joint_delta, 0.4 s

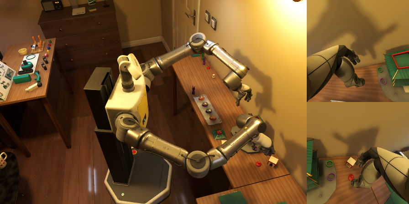R joints 76 40 -53 71 -130 82 -115, 788 -138 892, 2 10 -100, 93 -36 -2, 51, tips 13 18 134, 25 85 135, 7 85 135, -11 43 71. L joints 108 48 -96 82 -103 84 -80, 711 150 974, 4 -3 -100, -73 -68 -1, 57, tips 13 -14 134, 25 -87 136, 7 -87 136, -11 -43 71. Torso joints 584. Base. Camera 424 -972 1995, -17 71 -68, 98 16 -8

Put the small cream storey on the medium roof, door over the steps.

R542404494263459431484501t500500500i500501500m500500500r500500500 L496606477606508567636500t500500500i500500500m500500500r500500500 B500500500
